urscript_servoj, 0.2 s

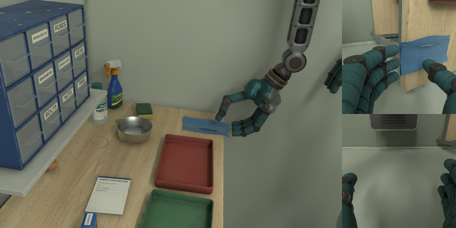R joints -37 28 -4 125 -23 40 -36, 448 59 242, 0 0 -100, 0 100 0, 202, tips 0 -119 232, 37 116 235, 0 116 235, -37 116 235. L joints 5 39 -27 138 -118 31 4, 387 522 29, 0 47 -88, 0 88 47, 57, tips 0 73 232, 37 -12 234, 0 -12 234, -37 -12 234. Torso joints 231. Camera -722 666 669, 86 10 -49, 15 -99 7
servoj([-0.6493, 0.4954, -0.0650, 2.1867, -0.4090, 0.7009, -0.6365]) # right
rq_move(0) # right
set_thumb([0.000, -0.119, 0.232]) # right
set_index([0.037, 0.116, 0.235]) # right
set_middle([0.000, 0.116, 0.235]) # right
set_ring([-0.037, 0.116, 0.235]) # right
servoj([0.0822, 0.6876, -0.4686, 2.4075, -2.0618, 0.5337, 0.0695]) # left
rq_move(184) # left
set_thumb([0.000, 0.073, 0.232]) # left
set_index([0.037, -0.012, 0.234]) # left
set_middle([0.000, -0.012, 0.234]) # left
set_ring([-0.037, -0.012, 0.234]) # left
set_torso([0.231])

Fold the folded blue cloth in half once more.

servoj([-0.6489, 0.4963, -0.0647, 2.1853, -0.4085, 0.7018, -0.6371]) # right
servoj([0.1278, 0.7616, -0.4316, 2.3794, -2.1253, 0.5844, 0.1523]) # left
rq_move(183) # left
set_thumb([0.000, 0.073, 0.231]) # left
set_index([0.037, -0.013, 0.235]) # left
set_middle([0.000, -0.013, 0.235]) # left
set_ring([-0.037, -0.013, 0.235]) # left
